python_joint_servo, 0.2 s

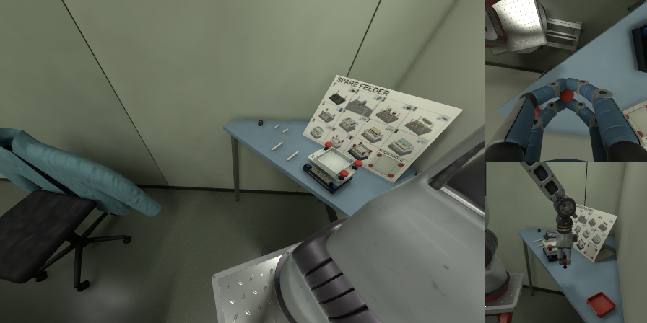R joints 83 5 139 0 36 -73, 338 -332 122, 0 -1 -100, 99 -17 0, 0, tips 18 -4 146, 18 5 146, -18 5 146, -18 -5 146. Torso joints 355. Base. Camera 307 166 527, 66 -21 -73, -30 -95 0
arm.servo_j([1.456, 0.091, 2.421, -0.006, 0.623, -1.280])
arm.gripper.move(0.000)
arm.move_thumb(0.018, -0.004, 0.146)
arm.move_index(0.018, 0.005, 0.146)
arm.move_middle(-0.018, 0.005, 0.146)
arm.move_ring(-0.018, -0.005, 0.146)
torso.move(0.355)
base.move(0.000, 0.000, 0.000)

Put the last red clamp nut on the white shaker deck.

arm.servo_j([1.331, 0.062, 2.422, 0.000, 0.660, -1.479])
arm.move_thumb(0.018, 0.018, 0.132)
arm.move_index(0.018, -0.027, 0.125)
arm.move_middle(-0.018, -0.028, 0.125)
arm.move_ring(-0.018, 0.027, 0.125)
